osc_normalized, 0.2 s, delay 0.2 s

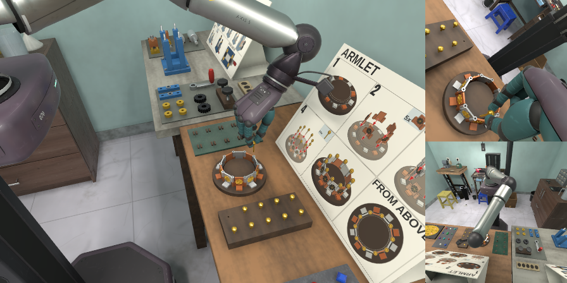R 548 -3 88, -3 10 -99, -95 -31 0, 0, tips 15 35 124, 17 55 126, 6 45 63, -10 42 56, -22 41 51. Base. Camera 357 -486 525, 15 75 -64, 97 -24 -7

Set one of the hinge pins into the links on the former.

[0.007, 0.007, -0.029, 0.000, 0.000, 0.000, 1.00, 0.000, 0.000, 0.000, 0.000, 0.000, 0.000, 0.000, 0.000, 0.000, 0.000, 0.000, 0.000, 0.000, 0.000, 0.000, 0.000, 0.000, 0.000]
